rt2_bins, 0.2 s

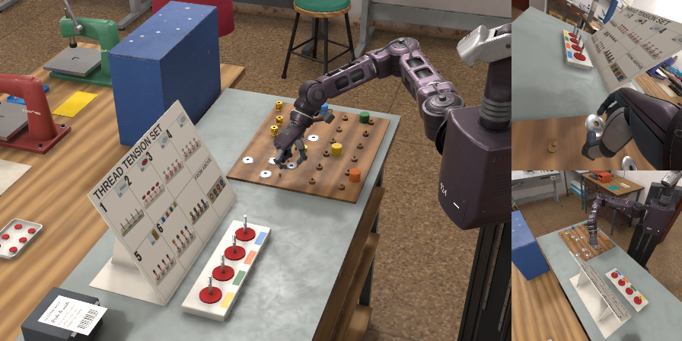R 369 -383 53, -6 20 -98, 96 28 0, 20, tips 14 16 91, 14 60 92, 5 38 52, -9 36 47, -18 35 43. Base. Camera 834 1130 1127, -19 -80 -57, -97 25 -2

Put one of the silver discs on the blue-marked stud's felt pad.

0 141 143 141 128 128 119 241 128 128 128 128 128 128 128 128 128 128 128 128 128 128 128 128 128 128
